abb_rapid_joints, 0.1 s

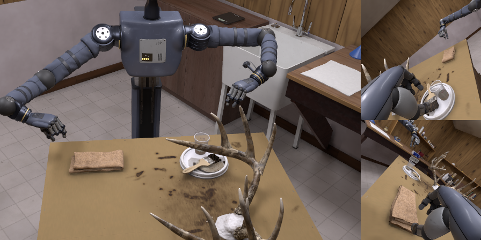R joints 46 53 -17 58 111 -101 -82, 535 -414 1048, 8 39 -92, 17 90 40, 20, tips 15 23 125, 15 71 126, 7 44 74, -10 40 66, -21 39 60. L joints 65 91 -68 111 146 -46 -67, 458 299 1123, 22 -41 -88, -42 78 -47, 16, tips 15 -25 124, 15 -69 125, 6 -43 74, -10 -40 66, -21 -39 59. Torso joints 759. Camera 1939 -231 2068, -81 17 -56, 17 98 6
T_ROB_R: MoveAbsJ [45.6,53.0,-16.9,57.5,111.4,-101.1,-82.1], vmax, fine, tool0;
T_ROB_R: g_MoveTo 19.6;
T_ROB_R: Set_thumb [15.1,22.7,124.8];
T_ROB_R: Set_index [15.1,70.7,125.5];
T_ROB_R: Set_middle [6.6,44.0,73.7];
T_ROB_R: Set_ring [-9.6,40.0,65.7];
T_ROB_R: Set_little [-21.0,38.8,59.7];
T_ROB_L: MoveAbsJ [65.0,90.7,-67.7,110.8,145.9,-45.8,-67.2], vmax, fine, tool0;
T_ROB_L: g_MoveTo 16.0;
T_ROB_L: Set_thumb [14.9,-25.0,124.5];
T_ROB_L: Set_index [15.1,-68.7,125.4];
T_ROB_L: Set_middle [6.4,-43.3,74.1];
T_ROB_L: Set_ring [-9.7,-40.1,66.2];
T_ROB_L: Set_little [-21.1,-39.1,59.4];
Set_torso [759.4];

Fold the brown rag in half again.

T_ROB_R: MoveAbsJ [48.1,56.6,-18.5,61.9,112.4,-102.8,-77.9], vmax, fine, tool0;
T_ROB_R: g_MoveTo 19.5;
T_ROB_R: Set_thumb [15.1,22.9,124.8];
T_ROB_R: Set_index [15.0,69.9,125.4];
T_ROB_R: Set_middle [6.6,44.6,73.7];
T_ROB_R: Set_little [-21.3,39.2,59.3];
T_ROB_L: MoveAbsJ [65.1,90.6,-67.6,110.7,145.8,-45.9,-67.0], vmax, fine, tool0;
T_ROB_L: g_MoveTo 15.8;
T_ROB_L: Set_thumb [15.0,-24.9,124.4];
T_ROB_L: Set_index [14.9,-68.8,125.4];
T_ROB_L: Set_middle [6.4,-43.5,73.7];
T_ROB_L: Set_ring [-9.7,-40.5,66.1];
T_ROB_L: Set_little [-20.6,-38.8,59.3];
Set_torso [758.6];
